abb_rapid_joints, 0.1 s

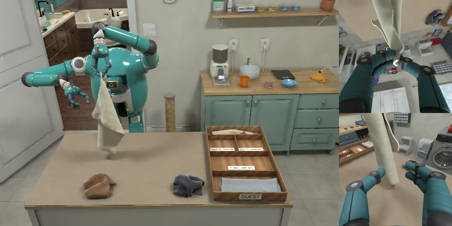R joints 52 79 -30 138 45 -38 138, 485 -123 1108, 72 62 -31, 65 -76 0, 41, tips 0 -29 146, 12 28 147, -12 28 147. L joints 131 37 -63 68 -98 103 133, 563 25 1307, 55 4 -84, 20 96 18, 0, tips 0 8 144, 12 -7 144, -12 -7 145. Torso joints 464. Base. Camera 2011 377 1878, -87 -1 -48, 0 100 -3
T_ROB_R: MoveAbsJ [52.2,79.5,-30.4,137.8,45.4,-38.3,138.4], vmax, fine, tool0;
T_ROB_R: g_MoveTo 40.7;
T_ROB_R: Set_thumb [0.0,-29.5,146.0];
T_ROB_R: Set_index [11.5,28.3,146.8];
T_ROB_R: Set_middle [-11.5,28.4,146.7];
T_ROB_L: MoveAbsJ [130.6,37.2,-63.5,68.2,-98.3,103.2,133.4], vmax, fine, tool0;
T_ROB_L: g_MoveTo 0.0;
T_ROB_L: Set_thumb [0.0,8.5,143.5];
T_ROB_L: Set_index [11.5,-7.3,144.3];
T_ROB_L: Set_middle [-11.5,-7.2,144.6];
Set_torso [464.5];
Set_base [0.0,0.0,0.0];

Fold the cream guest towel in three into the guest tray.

T_ROB_R: MoveAbsJ [52.5,78.1,-30.2,138.7,43.7,-41.0,140.0], vmax, fine, tool0;
T_ROB_R: g_MoveTo 40.6;
T_ROB_R: Set_thumb [0.0,-29.4,146.1];
T_ROB_R: Set_index [11.5,28.2,146.9];
T_ROB_R: Set_middle [-11.5,28.2,147.0];
T_ROB_L: MoveAbsJ [131.5,37.1,-65.2,67.3,-96.8,102.4,136.3], vmax, fine, tool0;
T_ROB_L: Set_thumb [0.0,-10.0,133.2];
T_ROB_L: Set_index [11.5,5.7,138.7];
T_ROB_L: Set_middle [-11.5,6.3,137.8];
Set_base [0.0,0.1,0.0];
